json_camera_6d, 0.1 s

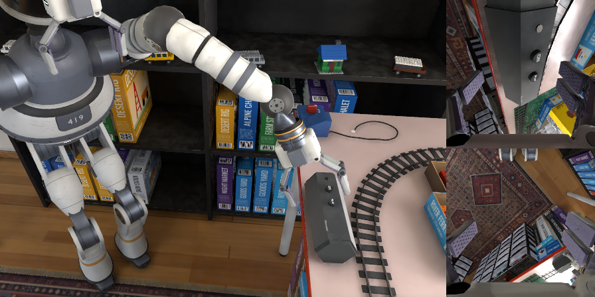R -259 -167 687, 0 75 66, 77 -42 48, 120. L 211 103 784, 44 86 26, 87 -34 -37, 106. Camera 675, 0 -75 -66
{"right": {"position": [-0.259, -0.167, 0.687], "rotation": [-0.636, -0.507, 0.582, 0.772, -0.417, 0.480], "gripper": 0.120}, "left": {"position": [0.211, 0.103, 0.784], "rotation": [0.229, -0.389, 0.893, 0.867, -0.335, -0.368], "gripper": 0.106}}

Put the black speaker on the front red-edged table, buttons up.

{"right": {"position": [-0.259, -0.167, 0.687], "rotation": [-0.636, -0.508, 0.581, 0.772, -0.417, 0.480], "gripper": 0.120}, "left": {"position": [0.220, 0.119, 0.788], "rotation": [0.229, -0.386, 0.894, 0.866, -0.339, -0.368], "gripper": 0.106}}
